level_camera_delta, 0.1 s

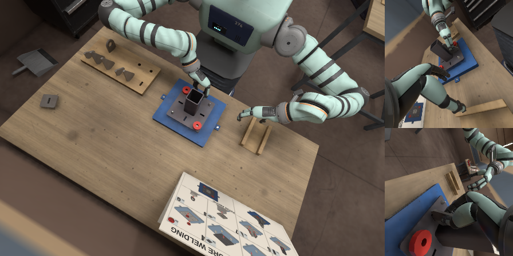R 100 616 333, -8 94 -33, 89 -8 -45, 0, tips 12 33 104, 16 45 105, 4 46 105. L 287 572 223, 0 100 0, 99 0 -16, 70, tips 13 2 105, 18 -81 106, 3 -81 105. Base. Camera 690, 11 95 30, 99 -12 0

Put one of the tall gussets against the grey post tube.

R500501501500500500499t504523489i501485493m500493496 L500500500500500500501i500500500m500500500 B500500500
